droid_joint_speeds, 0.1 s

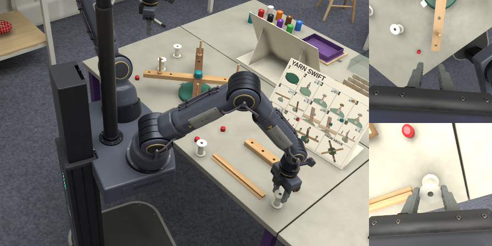R joints 17 39 -17 91 -10 41 -23, 456 -430 60, 0 0 -100, 0 -100 0, 41. L joints 3 -12 -18 108 -23 77 -45, 284 397 312, 0 0 -100, -48 -88 0, 28. Torso joints 594. Base. Camera -362 -1153 1260, 36 66 -66, 90 -43 7

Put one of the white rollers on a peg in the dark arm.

[-0.19, -0.21, -0.04, 0.09, -0.04, 0.15, 0.12, 0.69, 0.00, 0.00, -0.01, 0.00, 0.00, 0.00, -0.01, 0.75, 0.001, 0.000, 0.000, 0.00]
